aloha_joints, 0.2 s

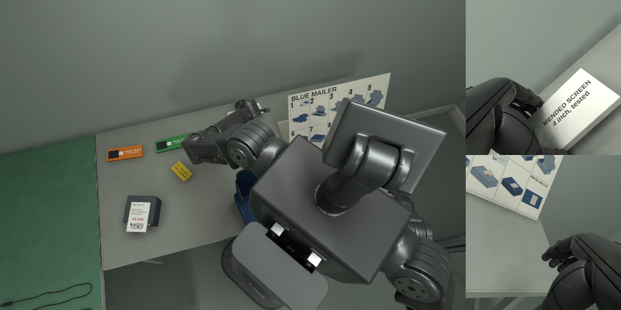R joints -20 45 -17 119 23 -36 18, 381 -212 908, 14 14 -98, 93 34 17, 76, tips 13 -5 105, 18 84 105, 4 84 105, -10 84 102, -23 83 88. L joints -14 41 -4 91 2 -60 75, 383 480 836, 0 0 -100, -55 -83 0, 54, tips 14 -11 105, 17 -77 107, 3 -76 105, -11 -76 102, -22 -72 92. Torso joints 886. Base. Camera -165 43 1947, 29 28 -92, 65 -76 -3
[-0.238, 0.709, -0.074, 1.596, 0.040, -1.055, 1.316, 0.67, 0.014, -0.011, 0.105, 0.017, -0.077, 0.107, 0.003, -0.076, 0.105, -0.011, -0.076, 0.102, -0.022, -0.072, 0.092, -0.344, 0.781, -0.304, 2.080, 0.410, -0.625, 0.322, 0.95, 0.013, -0.005, 0.105, 0.018, 0.084, 0.105, 0.004, 0.084, 0.105, -0.010, 0.084, 0.102, -0.023, 0.083, 0.088, 0.886, 0.000, 0.000, 0.000]

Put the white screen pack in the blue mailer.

[-0.399, 0.800, 0.052, 1.771, 0.133, -1.113, 1.315, 0.48, 0.014, -0.038, 0.098, 0.017, -0.068, 0.108, 0.003, -0.062, 0.103, -0.010, -0.070, 0.102, -0.023, -0.075, 0.091, -0.346, 0.780, -0.303, 2.081, 0.409, -0.625, 0.322, 0.94, 0.013, -0.005, 0.105, 0.018, 0.084, 0.105, 0.003, 0.084, 0.106, -0.010, 0.083, 0.102, -0.023, 0.083, 0.089, 0.886, 0.000, 0.000, 0.000]
